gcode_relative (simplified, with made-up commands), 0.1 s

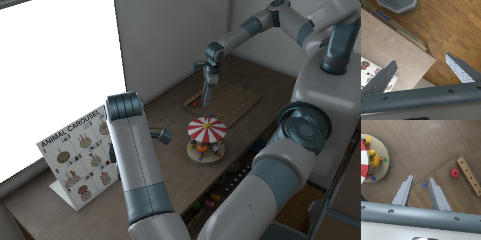R 559 -277 891, 10 9 -99, 59 -81 -1, 41. L 384 481 1154, 0 0 -100, -55 83 0, 128. Base. Camera 19 877 1818, 39 -67 -63, -86 -50 -1

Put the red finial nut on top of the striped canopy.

T1 G91 G1 X18.2 Y-16.2 Z-8.4 A-0.8 B1.4 C-2.6 S40.6
